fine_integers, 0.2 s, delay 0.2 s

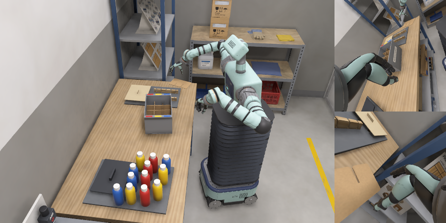R 382 -578 69, 2 -5 -100, 97 -25 3, 81, tips 13 -11 103, 18 88 105, 3 89 105. L 363 280 282, 4 -4 -100, -50 86 -6, 12, tips 12 -27 105, 17 -52 105, 4 -51 106. Base. Camera 725 1623 1307, -9 -80 -60, -99 12 -1
38195,-57769,6899,24422,18988,-232,8060,1305,-1053,10288,1781,8800,10462,334,8939,10501,36281,28043,28206,-8074,30009,-768,1182,1215,-2713,10484,1750,-5163,10539,353,-5146,10562,0,0,0

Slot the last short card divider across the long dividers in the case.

37743,-57735,6842,20924,19677,-1195,8060,1293,-1056,10285,1808,8935,10360,338,8960,10498,36250,28024,28220,-8076,30012,-787,1172,1215,-2692,10488,1752,-5156,10539,355,-5152,10560,-3,-7,5
